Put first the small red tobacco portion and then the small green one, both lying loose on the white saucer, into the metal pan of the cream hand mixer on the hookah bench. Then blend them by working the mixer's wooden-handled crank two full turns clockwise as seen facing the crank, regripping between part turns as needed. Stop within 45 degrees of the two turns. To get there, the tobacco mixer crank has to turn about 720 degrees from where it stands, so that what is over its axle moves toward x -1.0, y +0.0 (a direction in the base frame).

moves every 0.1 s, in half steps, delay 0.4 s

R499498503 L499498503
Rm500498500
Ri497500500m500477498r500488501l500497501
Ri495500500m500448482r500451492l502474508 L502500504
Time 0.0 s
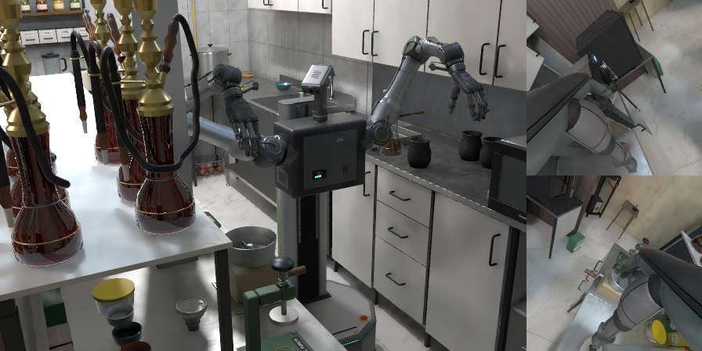C520 R484632690500600500542500409114t518487647i525624648m505625649r485625645l467623622e411619756 L689632778500600500458500591114t518513647i525376648m505376649r485375645l467377622e671584887

Ri494500499m502435454r502430465l507437495 L502500504
Rm503452449r503439437l509428462
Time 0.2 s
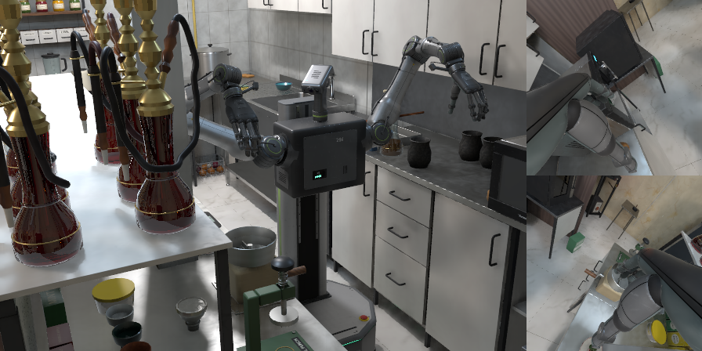C520 R484631690500600500542500409114t518487647i525624648m505624649r485625645l467623622e411618756 L689632778500600500458500591114t518513647i525376648m505376649r485375645l467377622e671584887

Rm502479463r503471444l505453445
Ri499504499m501495485l502486454
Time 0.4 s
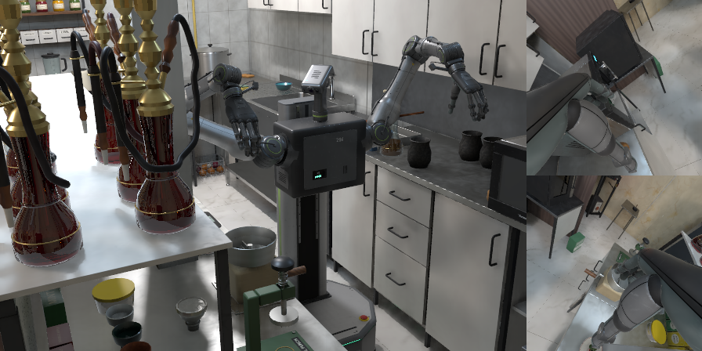C520 R484631690500600500542500409112t518487647i524624648m505611648r485618645l467620624e411618756 L689632778500600500458500591114t518513647i525376648m505376649r485375645l467377622e671584887

Rm500498492l500500480
Rm500500494r500500497l501500495
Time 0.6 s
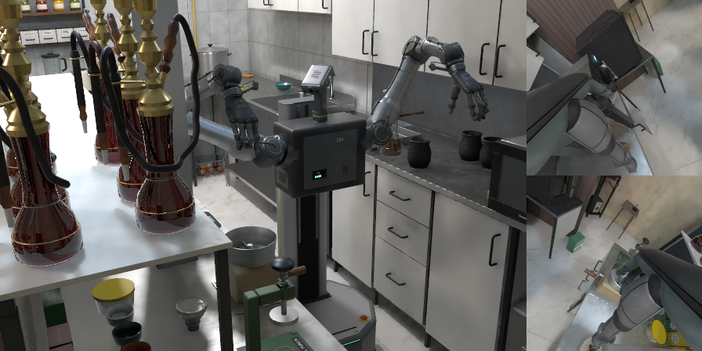C520 R484631690500600500542500409083t518487647i519620649m506557608r487554611l472560618e411618756 L690632778500600500458500591114t518513647i525376648m505376649r485375645l467377622e671584887

R500498504l501500498e499500498 L499496503
R500492504e499496498 L499490503e499492498
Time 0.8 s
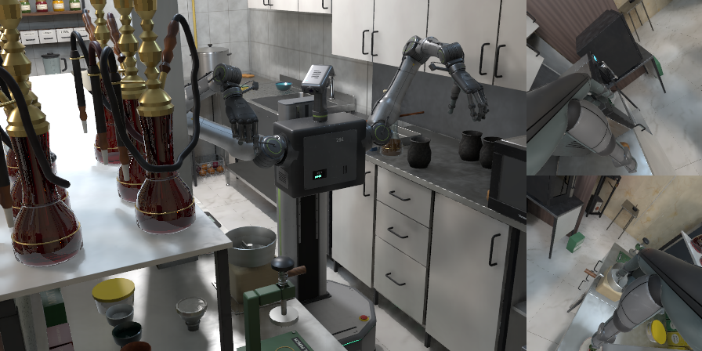C520 R484631690500600500542500409081t518487647i519620649m507552594r488548581l474546578e411618756 L689632778500600500458500591114t518513647i525376648m505376649r485375645l467377622e671584887

R500482504e499486498 L499482503e499482498
R499472503e499474498 L502474504e502474499
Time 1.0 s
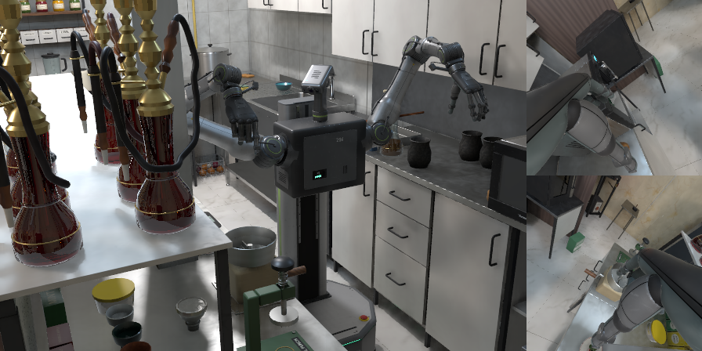C520 R484631690500600500542500409082t518487647i518624648m507551590r488548580l474546572e411618756 L689632778500600500458500591114t518513647i525376648m505376649r485375645l467377622e671584887

R499462503e499464498 L502464504e502464499
R501454502e500454500 L502456504e502454499
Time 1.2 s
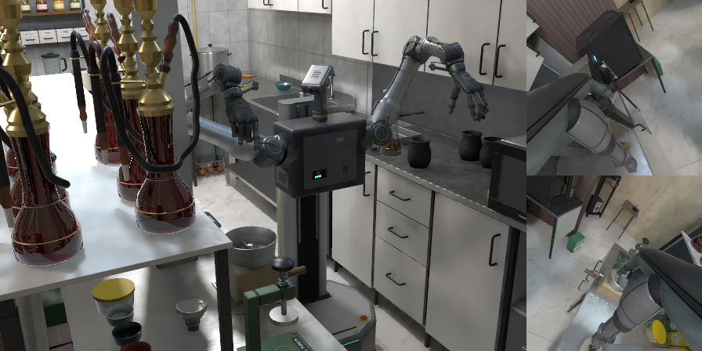C520 R484631690500600500542500409083t518487647i518624648m507552589r488548579l475546572e411618756 L689631778500600500458500591114t518513647i525376648m505376649r485375645l467377622e671583887

R502444504e501438508 L499446503e499446498
R500436504e504422520 L499436503e495440498
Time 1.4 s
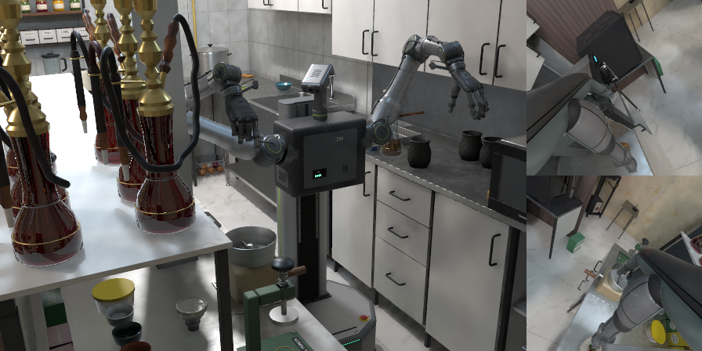C520 R484630690500600500542500409083t518487647i518624648m507552588r488548579l475546571e411617756 L689630778500600500458500591114t518513647i525376648m505376649r485375645l467377622e671583887

R500432504e509410531 L499432503e492438497
R499432503e508416527 L502434504e492440497
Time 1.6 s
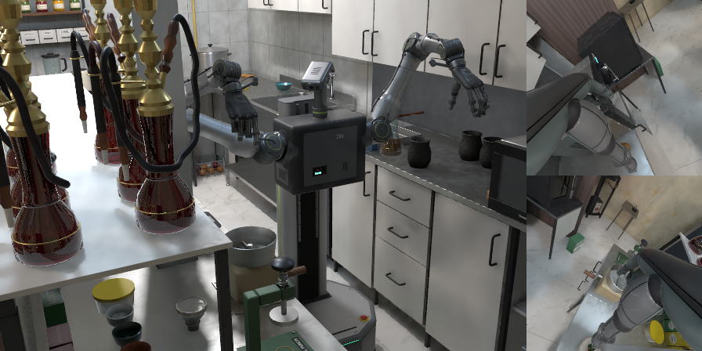C520 R484626690500600500542500409083t518487647i518624648m507552588r488548579l475546571e411613756 L690626778500600500458500591114t518513647i525376648m505376649r485375645l467377622e671578887

R499438503e504430514 L502440504e497442497
R501442502e502440504 L501444502e499444498
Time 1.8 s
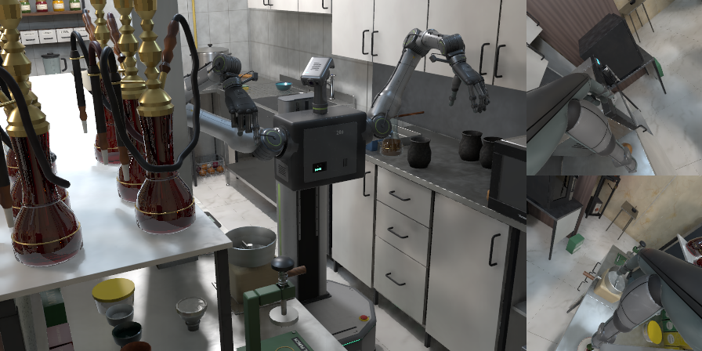C520 R484622690500600500542500409083t518487647i518624648m507552588r488548579l475546571e411610756 L689623778500600500458500591114t518513647i525376648m505376649r485375645l467377622e671576887

R501444502e500446500 L499444503e499444498
R501442502e501442502 L499442503e499444498
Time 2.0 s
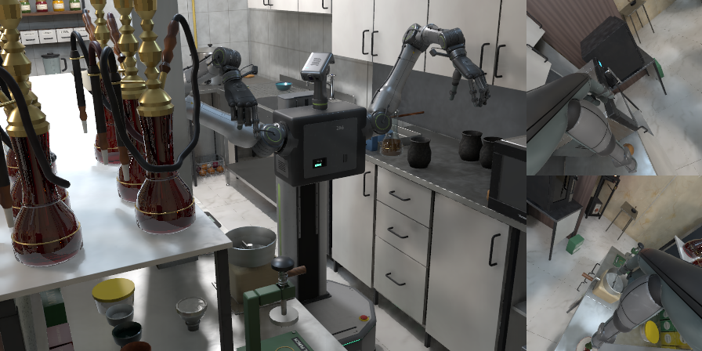C520 R484617690500600500542500409083t518487647i518624648m507552588r488548579l475546571e411603758 L689617778500600500458500591114t518513647i525376648m505376649r485375645l467377622e671571887

R500444504e498450496 L500444504e502444499
R500442504e499446498 L500444504e500444500
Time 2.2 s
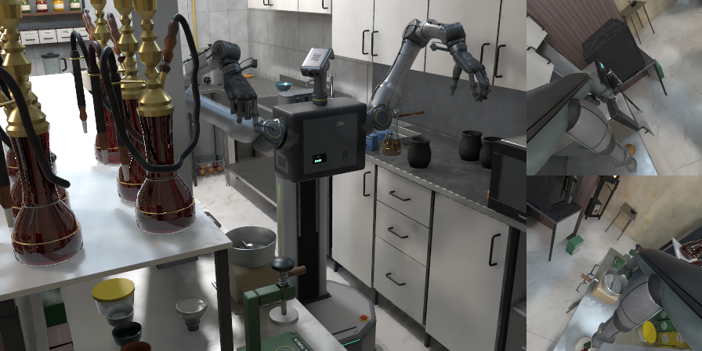C520 R484610690500600500542500409083t518487647i518624648m507552588r488548579l475546571e412594760 L690611778500600500458500591114t518513647i525376648m505376649r485375645l467377622e670564887

R500442504e501442502 L500444504e499444498
R499444503e501442502 L501444502e499444498
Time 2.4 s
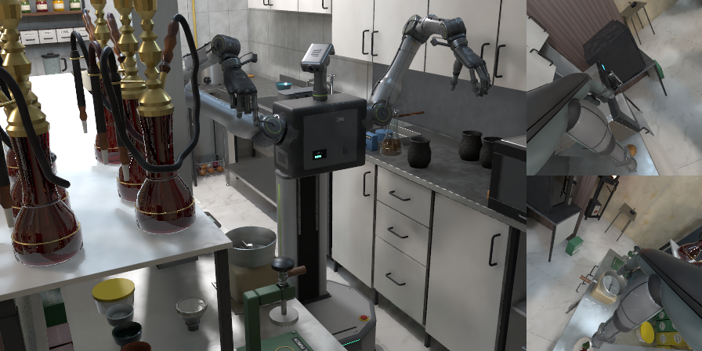C520 R484607690500600500542500409083t518487647i518624648m507552588r488548579l475546571e412592760 L690607778500600500458500591114t518513647i525376648m505376649r485375645l467377622e670561887

R499446503e500446500 L501446502e499444498
R499446503e498450496 L501448502e501446497
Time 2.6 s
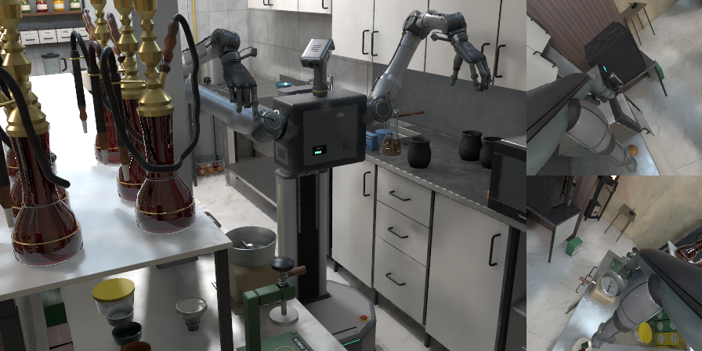C520 R484602690500600500542500409083t518487647i518624648m507552588r488548579l475546571e412587760 L689603778500600500458500591114t518513647i525376648m505376649r485375645l467377622e670557887

R500444504e501444502 L499444503e499444498
R500444504e501444502 L500444504e499444498
